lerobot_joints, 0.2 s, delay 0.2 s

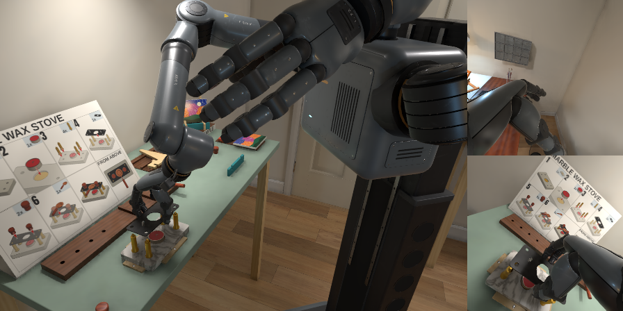R joints 98 40 -109 101 -115 77 -52, 510 -79 88, 0 -1 -100, 77 -64 0, 53, tips 16 11 124, 27 81 125, 6 81 125, -13 42 57. L joints 75 142 -36 143 -86 58 -58, 427 264 485, 71 -34 -61, -47 -88 -5, 96, tips 17 13 122, 29 -106 123, 6 -107 125, -18 -107 121. Torso joints 673. Base. Camera 506 568 563, -25 -86 -45, -96 27 3
{"right_j1.pos": 98.5, "right_j2.pos": 39.7, "right_j3.pos": -108.9, "right_j4.pos": 100.9, "right_j5.pos": -114.6, "right_j6.pos": 76.8, "right_j7.pos": -51.7, "right_grip.pos": 56, "right_thumb_x.pos": 16.1, "right_thumb_y.pos": 11.5, "right_thumb_z.pos": 123.6, "right_index_x.pos": 26.7, "right_index_y.pos": 81.3, "right_index_z.pos": 124.5, "right_middle_x.pos": 5.6, "right_middle_y.pos": 81.2, "right_middle_z.pos": 124.9, "right_ring_x.pos": -13.5, "right_ring_y.pos": 42.2, "right_ring_z.pos": 57.0, "left_j1.pos": 75.1, "left_j2.pos": 142.4, "left_j3.pos": -36.5, "left_j4.pos": 142.8, "left_j5.pos": -86.3, "left_j6.pos": 57.7, "left_j7.pos": -57.5, "left_grip.pos": 100, "left_thumb_x.pos": 16.9, "left_thumb_y.pos": 12.7, "left_thumb_z.pos": 121.9, "left_index_x.pos": 29.1, "left_index_y.pos": -106.0, "left_index_z.pos": 123.5, "left_middle_x.pos": 5.6, "left_middle_y.pos": -106.9, "left_middle_z.pos": 124.6, "left_ring_x.pos": -18.0, "left_ring_y.pos": -107.0, "left_ring_z.pos": 121.0, "t1.pos": 673.2, "forward.pos": 0.0, "left.pos": 0.0, "turn_left.pos": 0.0}

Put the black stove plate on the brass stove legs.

{"right_j1.pos": 98.0, "right_j2.pos": 38.5, "right_j3.pos": -108.8, "right_j4.pos": 100.2, "right_j5.pos": -114.9, "right_j6.pos": 76.9, "right_j7.pos": -51.0, "right_grip.pos": 40, "right_thumb_x.pos": 16.8, "right_thumb_y.pos": 24.4, "right_thumb_z.pos": 122.6, "right_index_x.pos": 26.8, "right_index_y.pos": 76.1, "right_index_z.pos": 124.9, "right_middle_x.pos": 5.6, "right_middle_y.pos": 74.3, "right_middle_z.pos": 123.8, "right_ring_x.pos": -13.3, "right_ring_y.pos": 41.4, "right_ring_z.pos": 57.5, "left_j1.pos": 75.2, "left_j2.pos": 142.5, "left_j3.pos": -36.6, "left_j4.pos": 142.9, "left_j5.pos": -86.3, "left_j6.pos": 57.5, "left_j7.pos": -57.6, "left_grip.pos": 100, "left_thumb_x.pos": 16.8, "left_thumb_y.pos": 12.6, "left_thumb_z.pos": 122.0, "left_index_x.pos": 29.1, "left_index_y.pos": -105.9, "left_index_z.pos": 123.5, "left_middle_x.pos": 5.6, "left_middle_y.pos": -106.9, "left_middle_z.pos": 124.6, "left_ring_x.pos": -18.0, "left_ring_y.pos": -107.0, "left_ring_z.pos": 121.0, "t1.pos": 673.3, "forward.pos": 0.1, "left.pos": 0.0, "turn_left.pos": 0.0}
